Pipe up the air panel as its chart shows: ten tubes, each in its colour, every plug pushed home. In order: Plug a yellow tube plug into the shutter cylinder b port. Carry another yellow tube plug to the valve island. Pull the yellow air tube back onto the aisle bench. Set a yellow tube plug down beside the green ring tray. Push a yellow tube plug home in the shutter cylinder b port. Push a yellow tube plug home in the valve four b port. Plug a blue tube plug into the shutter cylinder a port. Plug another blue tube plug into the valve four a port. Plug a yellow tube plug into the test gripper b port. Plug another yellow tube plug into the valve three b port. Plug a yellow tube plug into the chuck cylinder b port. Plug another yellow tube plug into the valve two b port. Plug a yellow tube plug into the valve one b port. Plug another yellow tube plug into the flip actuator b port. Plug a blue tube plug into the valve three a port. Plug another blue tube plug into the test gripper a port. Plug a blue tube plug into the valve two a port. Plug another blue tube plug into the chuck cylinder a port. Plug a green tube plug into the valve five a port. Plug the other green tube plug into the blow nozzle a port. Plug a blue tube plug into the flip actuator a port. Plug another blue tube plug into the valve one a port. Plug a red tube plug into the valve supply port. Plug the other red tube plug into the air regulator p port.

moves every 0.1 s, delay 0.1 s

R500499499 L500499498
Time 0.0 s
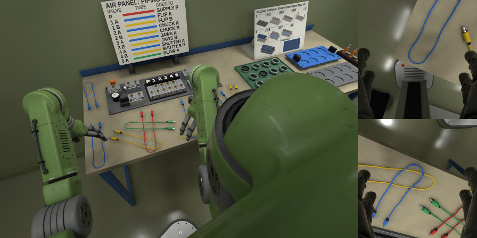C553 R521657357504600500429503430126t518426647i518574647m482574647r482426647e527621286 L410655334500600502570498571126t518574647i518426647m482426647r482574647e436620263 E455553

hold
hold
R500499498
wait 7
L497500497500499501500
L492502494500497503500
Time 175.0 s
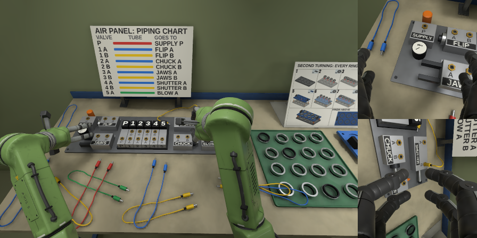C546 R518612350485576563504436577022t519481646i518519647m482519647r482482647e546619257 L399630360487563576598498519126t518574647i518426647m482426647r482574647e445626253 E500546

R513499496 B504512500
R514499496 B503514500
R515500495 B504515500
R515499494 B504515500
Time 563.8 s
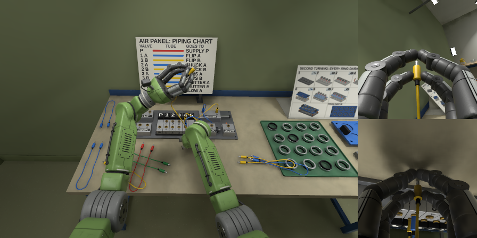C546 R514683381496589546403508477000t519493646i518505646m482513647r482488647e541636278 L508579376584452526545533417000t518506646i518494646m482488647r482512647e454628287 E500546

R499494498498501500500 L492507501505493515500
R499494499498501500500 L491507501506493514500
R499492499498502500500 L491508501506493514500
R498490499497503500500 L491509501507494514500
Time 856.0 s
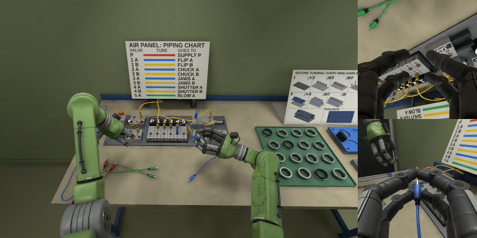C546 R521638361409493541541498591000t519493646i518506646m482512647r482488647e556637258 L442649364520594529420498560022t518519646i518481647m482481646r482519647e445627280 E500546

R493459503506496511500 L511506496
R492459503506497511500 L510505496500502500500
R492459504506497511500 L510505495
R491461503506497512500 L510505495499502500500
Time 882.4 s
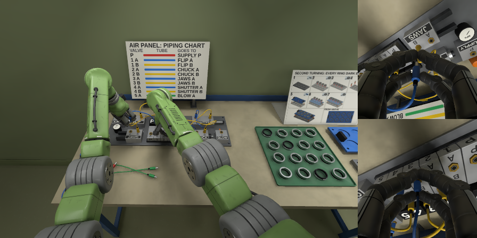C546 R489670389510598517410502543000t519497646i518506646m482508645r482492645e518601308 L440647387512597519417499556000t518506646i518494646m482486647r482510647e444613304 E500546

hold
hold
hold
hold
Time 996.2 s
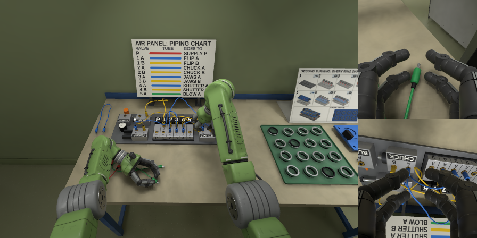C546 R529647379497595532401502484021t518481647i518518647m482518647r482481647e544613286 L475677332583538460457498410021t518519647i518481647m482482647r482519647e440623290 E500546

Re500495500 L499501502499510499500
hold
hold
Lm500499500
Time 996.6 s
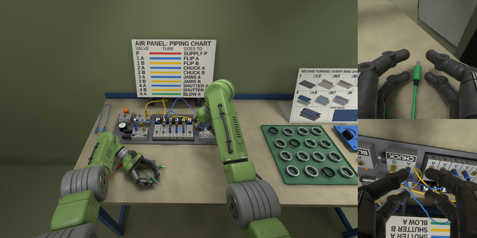C546 R529647379497595531401502483021t518481647i518518647m482518647r482481647e544612286 L474679333579535450447498415021t518519647i518481647m482482647r482519647e439620299 E500546

Lr500499500
L501501498
hold
Lt500495500i500505500m500505500r500495500
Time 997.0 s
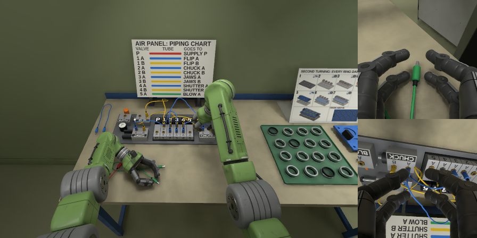C546 R529647379497595532401502484021t518481647i518518647m482518647r482481647e544612286 L474679333579536450447498415021t518519647i518481647m482481647r482519647e439620300 E500546

hold
Lt500495500i500505500m500505500r500494500
Lt500495500i500505500m500506499r500493499
Lt500495500i500505500m500506499r500493499
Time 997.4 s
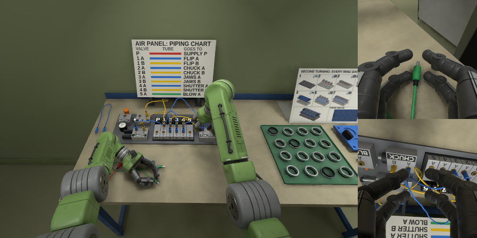C546 R529647379497595532401502484021t518481647i518518647m482518647r482481647e544612286 L474679333579536450447498415011t518513647i518486647m482485647r482517647e439620300 E500546

Lt500495500i500505500m500506500r500493499
Lt500495500i500505500m500505500r500493499
Lt500495500i500505500m500499500r500497499
Lt500499499i500502499m500503499r500495498
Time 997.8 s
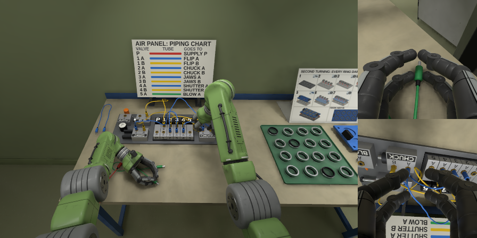C546 R529647379497595532401502484021t518481647i518518647m482518647r482481647e544612287 L474678334579536450447498415000t518507647i518492647m482489647r482516648e439620300 E500546

Lt500497498i500506497m500508497r500490496
L502501498501500500500
Lt500496498m500508497r500489496
Li500505498
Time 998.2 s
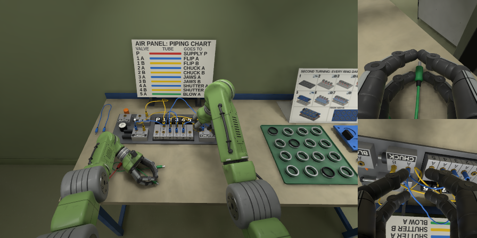C546 R529647379497595532401502484021t518481647i518518647m482518647r482481647e544612286 L474679333579536450447498415000t518506646i518493646m482491646r482515647e440620300 E500546

L501501499
Lt500497499r500490497
hold
R502500499 L502500499e501505496
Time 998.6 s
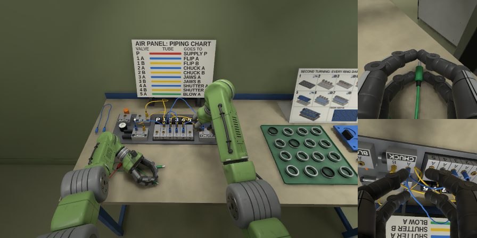C546 R529647379497595532401502484021t518481647i518518647m482518647r482481647e544612287 L474679334579536450447498415000t518506646i518493646m482491646r482515647e440620300 E500546

R503500498500499500500 L503497498500499500500
R505500497500498500500 L505492498500497500500
R507500496500498500500 L507487498501496500500e503503486
R509500495500497500500 L509487498501495499500
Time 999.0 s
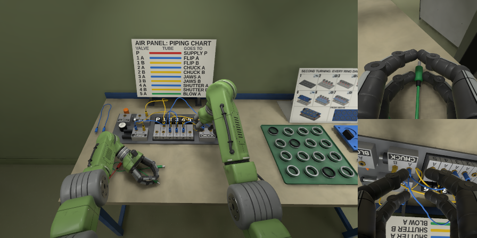C546 R530647378497595531402502482021t518481647i518518647m482518647r482481647e545612285 L475676333580536452449498414000t518506646i518493646m482491647r482515647e440620297 E500546

R510499495500497500500 L512489498500494499500
R511499495500496500500 L514492499500494499500
R511500495500496500500 L515494502500494499500
R511500495499496500500 L516496503500494499500
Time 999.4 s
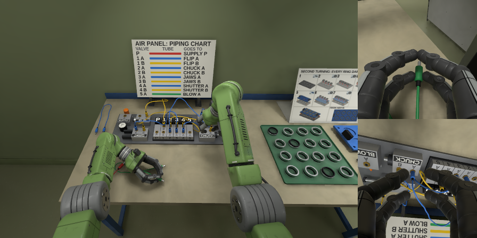C546 R534647377495595531403502477021t518481647i518518647m482518647r482481647e547613285 L480673333584536459456499410000t518506646i518493646m482491647r482515647e442623290 E500546

R510500496499497500500 L516496504499494499500
R510500496500497500500 L516496504499494499500
R511501495500497499500 L516497504500495499500
R511500494500496500500 L516497504500495499500
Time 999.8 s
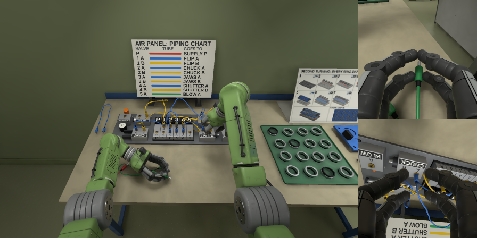C546 R538648375494595530404502472021t518481647i518518647m482518647r482481647e549613283 L487671336587535466464498407000t518506646i518493646m482491647r482515647e445626286 E500546

R510499495500496500500 L515497504500494499500
R510500495500496500500 L514496505500494499500
R510501495499497500500 L514497505500494499500
R510500495499497500500 L515496505500494499500
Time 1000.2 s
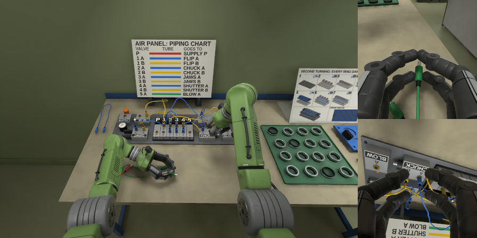C546 R543648374492595530406502467021t518481647i518518647m482518647r482481647e550614282 L494670338590534472471498404000t518506646i518493646m482491647r482515647e447629283 E500546

R511500495500496499500 L515496505500494499500
R510500495500496499500 L515495506500494499500
R510500495500497500500 L514496505500494499500
R510500495500497500500 L514495506500494498500
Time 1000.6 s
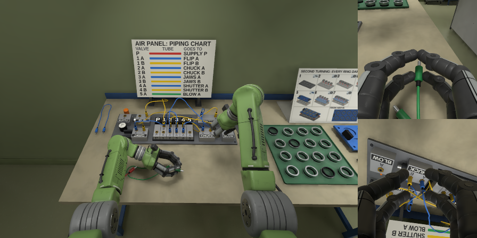C546 R547648372491595529408503462021t518481647i518518647m482518647r482481647e552614281 L500669341592533480479498402000t518506646i518493646m482491647r482515647e449630281 E500546

R510501494499496500500 L513494507500494498500
R510500495499496500500 L513494507500493498500
R510500495500496500500 L512494507500493498500
R510500495500497500500 L512494507500493498500
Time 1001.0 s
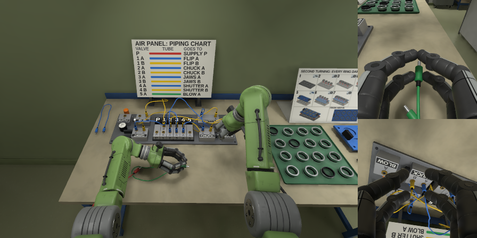C546 R551649370490596527410502457021t518481647i518518647m482518647r482481647e554614281 L506667345594531488488498401000t518506646i518493646m482491647r482515647e450632278 E500546

R510500495500497500500 L512494508500494498500
R509500496500497500500 L512494507500494498500
R507500496500497499500 L510494507500494498500
R506500497500498499500 L508495506501495498500
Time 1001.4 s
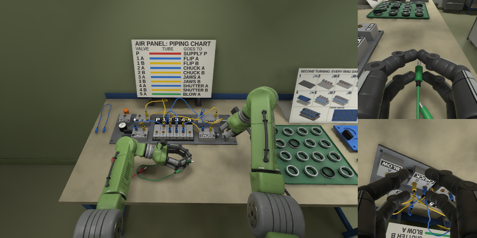C546 R555649369488596527412502453021t518481647i518518647m482518647r482481647e555615280 L511664349596528496497498400000t518506646i518493646m482491647r482515647e452633277 E500546

R505499497500498500500 L507495504501496499500
R503499497 L504497502500497499500
R501499498
hold
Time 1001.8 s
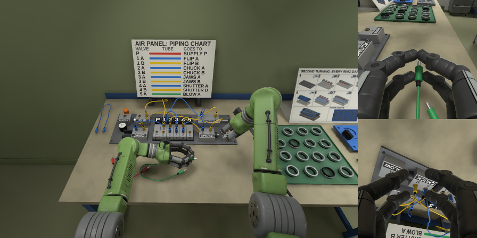C546 R557649368488596526413502451021t518481647i518518647m482518647r482481647e556615280 L514663351596526501502498400000t518506646i518493646m482491647r482515647e452633275 E500546

L500499499
hold
hold
hold
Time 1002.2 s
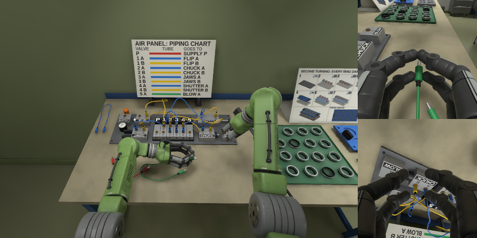C546 R557649368488596526413502451021t518481647i518518647m482518647r482481647e556615280 L514663351596526501502498400000t518506646i518493646m482491647r482515647e452633275 E500546

R499499500 L499499499
hold
R499500499
hold
hold
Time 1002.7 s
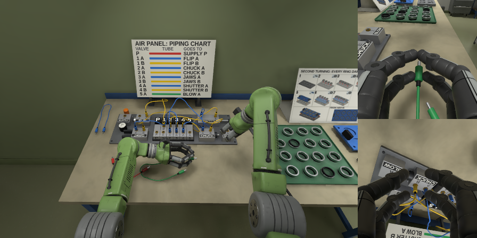C546 R557649368488596526413502451021t518481647i518518647m482518647r482481647e556615280 L513663351596526501502498400000t518506646i518493646m482491647r482515647e452633275 E500546

hold
hold
hold
L498496500500500499500e499494502
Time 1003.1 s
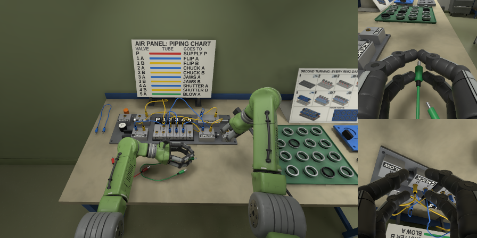C546 R556649368488596526413502451021t518481647i518518647m482518647r482481647e556615280 L513663351596526501502498400000t518506646i518493646m482491647r482515647e452633275 E500546

L497491500501499497500
L497485501501499495500
L497483501501498494500
L496479502501498494500
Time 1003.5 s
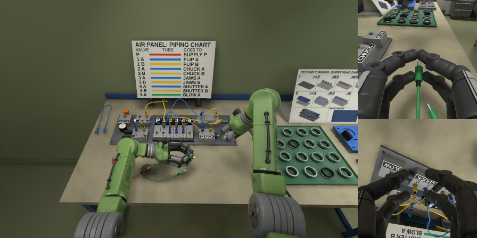C546 R556651368488596526413502451021t518481647i518518647m482518647r482481647e556615280 L513661351597522502503499400000t518506646i518493646m482491647r482515647e452633275 E500546

L495478501501498493500
L495478501501498492500
L495479502501498492500
L495479502502498493500
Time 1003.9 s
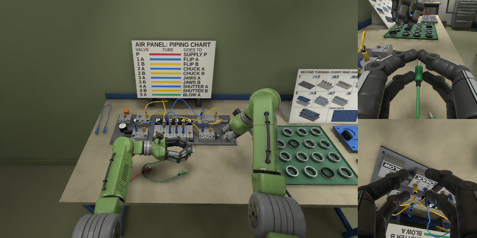C546 R556651368488596526413502451021t518481647i518518647m482518647r482481647e556615280 L511652352599513506506500400000t518506646i518493646m482491647r482515647e451633274 E500546

L496478501502499493500
L496479501502499493500
L495479502501498493500
L495479502501498493500
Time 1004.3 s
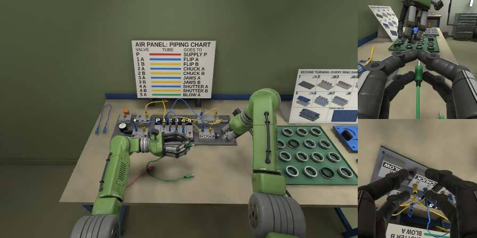C546 R556651368488596526413502451021t518481647i518518647m482518647r482481647e556615280 L509643354600503508508502400000t518506646i518493646m482491647r482515647e451632273 E500546

L495479502502498492500
L495478502502498492500
L495478502502498493500
L496478501502498493500
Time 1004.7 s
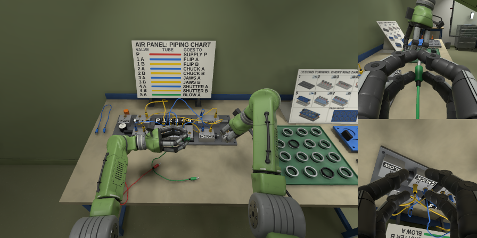C546 R556651368488596526413502451021t518481647i518518647m482518647r482481647e556615280 L506634355599492511512502401000t518506646i518493646m482491647r482515647e450632272 E500546

L496478501502498493500
L496478501502498492500
L496479502502498492500
L495480502502498493500
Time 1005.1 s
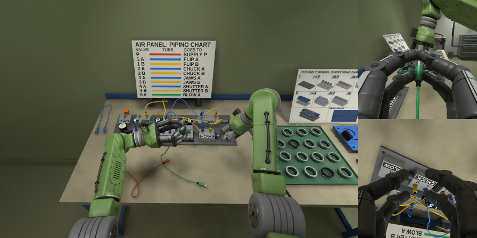C546 R556651368488596526413502451021t518481647i518518647m482518647r482481647e556615280 L504625356597482514515504401000t518506646i518493646m482491647r482515647e450632272 E500546

L495479502502498493500
L495478502502498493500
L496478502502498493500
L496478502503498493500
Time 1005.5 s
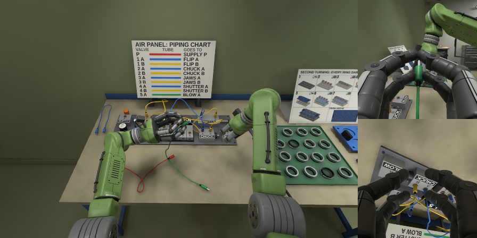C546 R557651368488596526413502451021t518481647i518518647m482518647r482481647e556615280 L502616357595472516518505402000t518506646i518493646m482491647r482515647e450632272 E500546

L496478502503498492500
L495478502502498492500
L495478502502498493500
L495478501503498493500e500495502
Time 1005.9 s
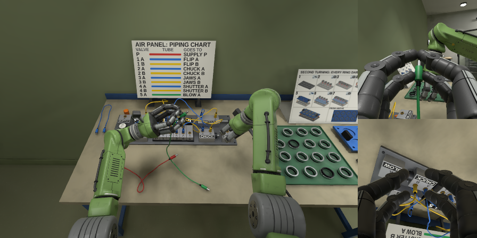C546 R556651368488596526413502451021t518481647i518518647m482518647r482481647e556615280 L500607359591462518521506402000t518506646i518493646m482491647r482515647e450632272 E500546

L496478501503498493500
L496479502502498493500
L496480502502498493500
L496480502502498493500
